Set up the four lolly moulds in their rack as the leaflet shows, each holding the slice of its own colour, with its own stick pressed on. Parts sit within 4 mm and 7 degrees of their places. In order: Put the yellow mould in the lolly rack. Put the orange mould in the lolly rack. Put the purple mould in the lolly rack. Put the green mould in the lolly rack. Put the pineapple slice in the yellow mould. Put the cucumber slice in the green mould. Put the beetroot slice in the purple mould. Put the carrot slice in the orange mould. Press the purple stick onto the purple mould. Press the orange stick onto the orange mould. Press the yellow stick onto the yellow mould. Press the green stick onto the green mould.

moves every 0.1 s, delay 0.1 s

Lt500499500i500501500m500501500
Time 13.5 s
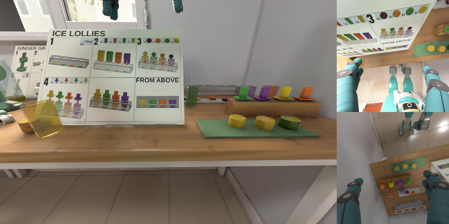C522 R579455299500600500402500517126t500425646i512574647m488574647e515432282 L483471325500600500598500483126t500575645i512426647m488426647e417446314 E510522

L496502499t500491500i500509500m500509500e495498498
L489506498t500488500i500512500m500512500e485495494
L478515493500501499500t500489500i500511500m500511500e468494487
L467525486501502499500t500492500i500511500m500511500e452492477
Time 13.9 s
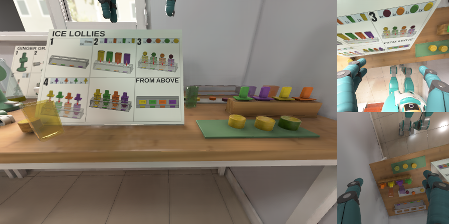C522 R579455299500600500402500517126t500425646i512574647m488574647e515432281 L480473325500600500598500482112t500565646i512436647m488436647e414446313 E510522

L458531483501503498500t500493500i500511500m500511500e445496470
L453531485501503498500t500494500i500511500m500511500e445505467
L453528487500504498500t500494500i500511500m500511500e449508464
L454528487500505499500t500494500i500511500m500511500e455506461
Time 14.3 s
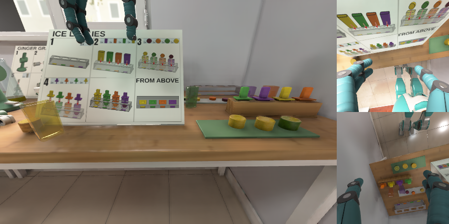C522 R579455299500600500402500517126t500425646i512574647m488574647e515432281 L462486318503600502598498478090t500556646i512449647m488449647e392445301 E510522

L451527486499506501500t500493500i500511500m500511500
L449526486499506502500t500492500i500511500m500511500
L450527485499505502500t500491500i500505500m500505500
L453526486499505502500t500491500i500505500m500505500
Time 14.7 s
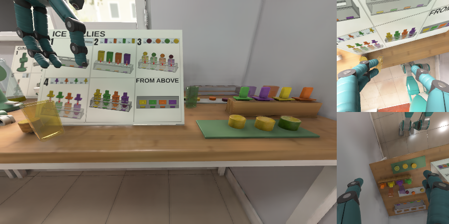C522 R579455299500600500402500517126t500425646i512574647m488574647e515432282 L440498312502600501595498470069t500548646i512462647m488462647e374446282 E510522

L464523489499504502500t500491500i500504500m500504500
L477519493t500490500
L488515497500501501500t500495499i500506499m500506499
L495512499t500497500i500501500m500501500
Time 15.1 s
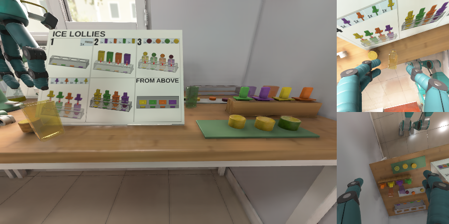C522 R579455299500600500402500517126t500425646i512574647m488574647e515432282 L427507308500600500594500466054t500537646i512466647m488466647e366443266 E510522

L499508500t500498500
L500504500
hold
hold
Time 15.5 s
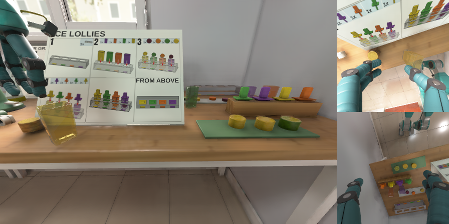C522 R579455299500600500402500517126t500425646i512574647m488574647e515432281 L426510308500600500594500465050t500534646i512467647m488467647e366443265 E510522

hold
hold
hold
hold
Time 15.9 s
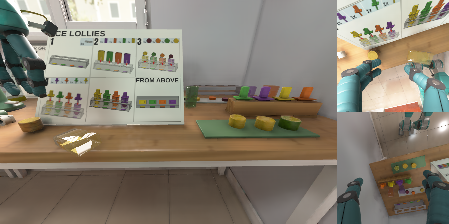C522 R579455299500600500402500517126t500425646i512574647m488574647e515432282 L426510308500600500594500465050t500534646i512467647m488467647e366443265 E510522

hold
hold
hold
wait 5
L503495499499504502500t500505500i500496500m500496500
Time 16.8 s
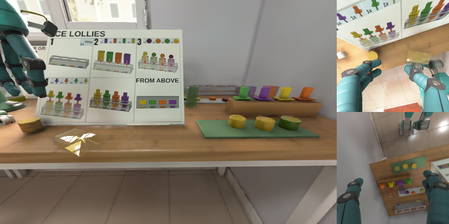C522 R579455299500600500402500517126t500425646i512574647m488574647e515432281 L426510308500600500594500465050t500534646i512467647m488467647e366443265 E510522

L507490497498509504500t500508500i500492500m500492500
L514489496496517508500
L520491494495523511500
L522494494494526513500
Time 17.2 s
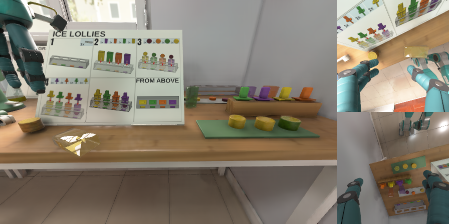C522 R579455299500600500402500517126t500425646i512574647m488574647e515432282 L430506306491600497585506448064t500541646i512460647m488460647e368445272 E510522

L521498494494527514500
L520501494494528514500
L519503494494527513500e537506540
L519505494494527513500e539496535
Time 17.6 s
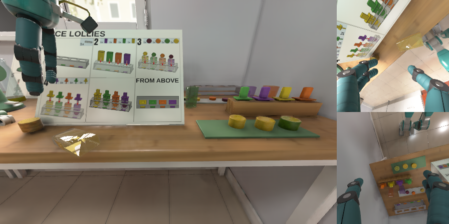C522 R579455299500600500402500517126t500425646i512574647m488574647e515432281 L439505304470595497556515418065t500542646i512459647m488459647e380452293 E510522

L518506493495527513500e542489530
L518509493495527513500e544485526
L518512493494527513500e548485524
L517511493495527513500e550482520
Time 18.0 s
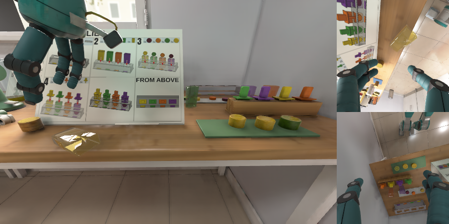C522 R579455299500600500402500517126t500425646i512574647m488574647e515431282 L446508301451587505516514402065t500542646i512459647m488459647e398448307 E510522

L516512492495527512500e553479515
L515518491495527512500e556483512
L515518493496525511500e558484508
L510519494496520509500e548490504
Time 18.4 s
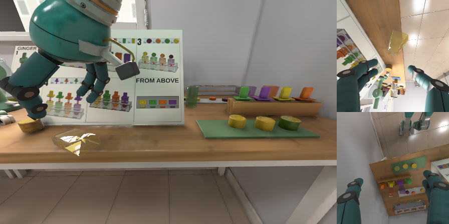C522 R579456299500600500402500517126t500425646i512574647m488574647e515432281 L453515298441578521474507404065t500542646i512459647m488459647e421441314 E510522

L505519496497514506500e534496502
L501516498498507503500e521500500
L501511499e512499500
L501507499e505500500
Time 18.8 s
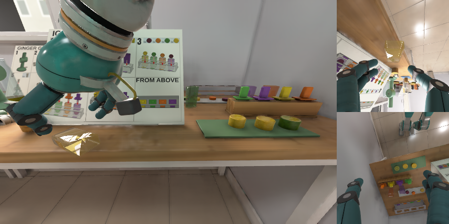C522 R579455299500600500402500517126t500425646i512574647m488574647e515431282 L455522297439574529457500410065t500542646i512459647m488459647e438438315 E510522

L500502500
hold
hold
L499511500501499500500
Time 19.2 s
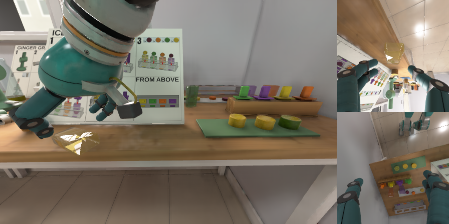C522 R579455299500600500402500517126t500425646i512574647m488574647e515431282 L455522297439574529457500410065t500542646i512459647m488459647e439438315 E510522

L498522501501499501500
L498525500
L498520499
L499512499
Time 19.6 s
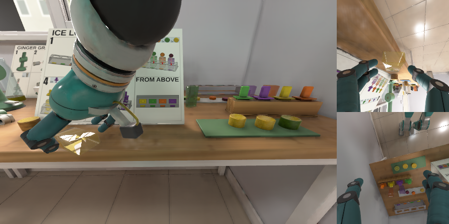C522 R579455299500600500402500517126t500425646i512574647m488574647e515431282 L454531297438573529458500409065t500542646i512459647m488459647e441444317 E510522

hold
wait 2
Lt500492500i500508500m500508500
Lt500488500i500512500m500512500
L500501501t500488500i500512500m500512500
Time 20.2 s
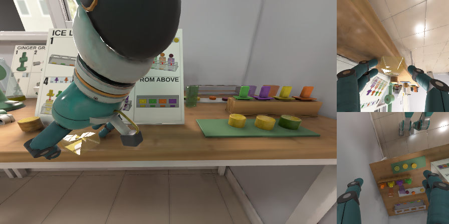C522 R579455299500600500402500517126t500425646i512574647m488574647e515431282 L454533297438573529458501409063t500540646i512461647m488461647e442447318 E510522

Lt500488500i500512500m500512500
Lt500493498i500506499m500505499
Lt500486495i500512497m500511497
L499501499t500478491i500518494m500517494
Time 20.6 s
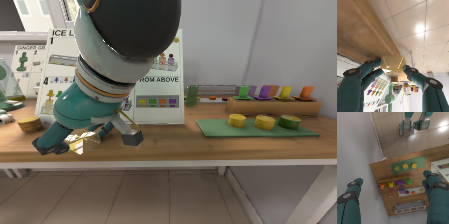C522 R579455299500600500402500517126t500425646i512574647m488574647e515431282 L454532297438573529458501409043t500530646i512470647m488471648e442447318 E510522

Lt500477491i500519494m500519494
Lt500476491i500520494m500520494
L500500500t500476492
L500499500
hold
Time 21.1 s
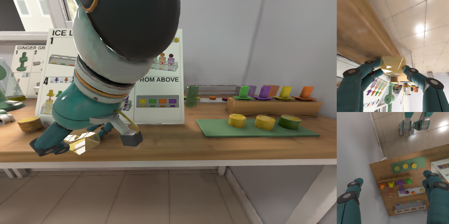C522 R579455299500600500402500517126t500425646i512574647m488574647e515431282 L454533297438573529458501409040t500528645i512471646m488472647e442447318 E510522

hold
L500500500
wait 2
L501491501
L502482502501499499500
L504478503505494493500
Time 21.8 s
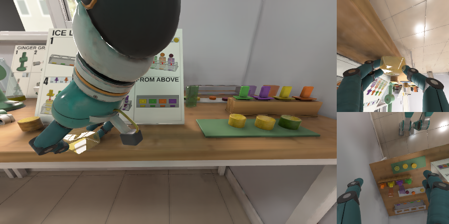C522 R579455299500600500402500517126t500425646i512574647m488574647e515431282 L454531297438573529458501409040t500528645i512471646m488472647e441445317 E510522

L506479503509488487500
L507481502511483484500e478478492
L506483502512480482500e476480491
L506484502511479482500
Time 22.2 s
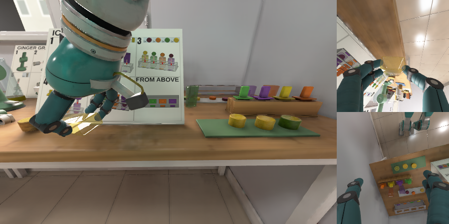C522 R579455299500600500402500517126t500425646i512574647m488574647e515431282 L456523298445578529470514406040t500528645i512471646m488472647e434437315 E510522

L505486502509479482500
L504487501507478483500
L504488502506476483500e473481484
L505489503505476484500e476479483
